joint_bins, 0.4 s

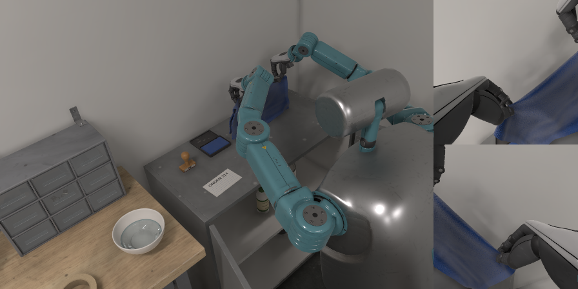R joints 103 37 -54 70 54 -77 23, 753 -299 970, 16 1 -99, 99 2 16, 0, tips 16 37 125, 22 51 126, 6 51 126. L joints 121 -11 -90 43 56 -67 63, 748 -79 969, 27 -4 -96, -96 -1 -27, 0, tips 17 -42 123, 22 -57 126, 6 -54 124. Torso joints 127. Camera -230 709 1735, 66 -44 -61, -63 -77 -12

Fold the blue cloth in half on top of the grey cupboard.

128 128 128 128 128 128 128 0 128 128 128 128 128 128 128 128 128 128 128 128 128 128 128 128 0 128 128 128 128 128 128 128 128 128 128
